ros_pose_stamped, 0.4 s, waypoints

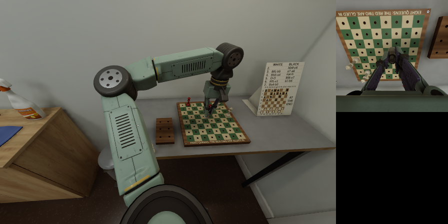R 626 -208 125, 0 0 -100, 0 100 0, 14. Base. Camera 239 -2 488, 73 -2 -68, -3 -100 0
pose: {position: {x: 0.6264, y: -0.2080, z: 0.1247}, orientation: {x: 0.001, y: -1.000, z: -0.002, w: 0.002}}
gripper: {position: 0.0143}
base: {forward: 0.0000, left: 0.0000, turn_left: 0.000}

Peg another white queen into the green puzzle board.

pose: {position: {x: 0.5928, y: -0.2863, z: 0.1046}, orientation: {x: 0.000, y: -1.000, z: 0.000, w: 0.000}}
gripper: {position: 0.0092}
base: {forward: 0.0000, left: -0.0003, turn_left: 0.000}
